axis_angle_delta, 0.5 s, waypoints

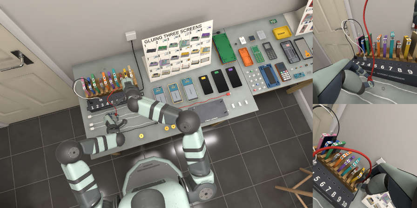R 620 -11 222, 8 8 -99, 100 -2 8, 0, tips 13 30 105, 13 48 106, 5 37 56, -8 34 51. L 526 88 105, 44 -43 -79, -70 -71 0, 5, tips 13 -26 104, 13 -50 105, 6 -38 53, -9 -36 47. Base. Camera 230 -40 1253, 25 -9 -96, -28 -96 2

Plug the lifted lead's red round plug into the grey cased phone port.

right position: 0.0 0.1 0.0; rotation: 0.02 -0.97 -0.24 0.2; thumb: 0.0 0.4 -0.1; index: 0.1 -0.6 -0.2; middle: 0.0 0.0 0.0; ring: 0.0 0.0 0.0
left position: 0.0 0.1 0.1; rotation: 0.52 0.00 -0.86 0.1; gripper: 0.0; thumb: 0.1 -0.9 -0.3; index: 0.1 0.9 -0.3; middle: 0.0 0.0 0.0; ring: 0.0 0.0 0.0
base: 0.0 0.0 0.0
